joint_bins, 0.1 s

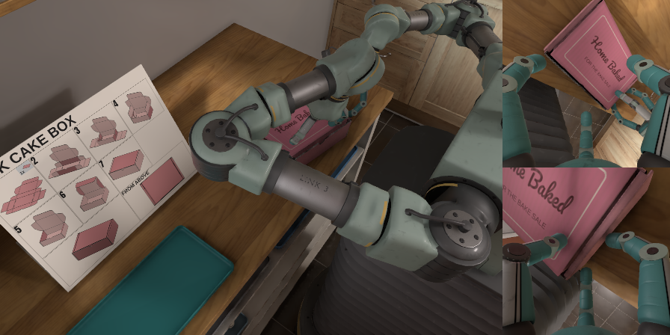R joints 70 60 -67 127 -111 84 -40, 407 -170 930, 9 50 -86, -15 -85 -50, 55, tips 0 -35 147, 31 18 147, -31 18 146. L joints 100 21 -76 133 -138 119 50, 396 18 1039, 40 -16 -90, 84 -32 43, 108, tips 0 62 147, 54 -31 147, -54 -31 146. Torso joints 325. Base. Camera 103 619 1686, 37 -50 -78, -79 -61 1

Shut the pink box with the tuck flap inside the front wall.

127 128 128 128 127 127 128 97 128 128 128 128 128 128 128 128 128 125 141 132 132 132 119 115 194 128 128 128 128 128 128 128 128 128 128 128 128 128
